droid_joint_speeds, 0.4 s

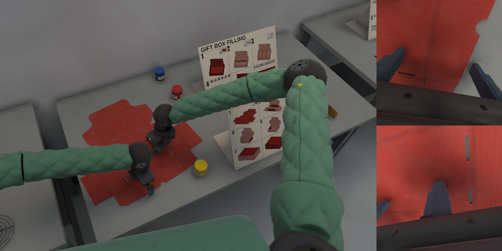R joints 89 39 -123 101 -87 50 -138, 724 -160 22, -6 20 -98, 27 -94 -21, 0. L joints 75 22 -106 109 66 -75 18, 606 -62 22, 4 1 -100, -96 -27 -4, 110. Torso joints 779. Base. Camera 66 -16 1076, 56 -23 -80, -34 -94 4

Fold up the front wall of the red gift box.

[-0.04, -0.02, 0.00, -0.04, -0.02, -0.02, -0.01, 1.00, 0.00, 0.00, 0.00, 0.00, 0.00, 0.00, 0.00, 0.00, 0.000, 0.000, 0.000, 0.000]
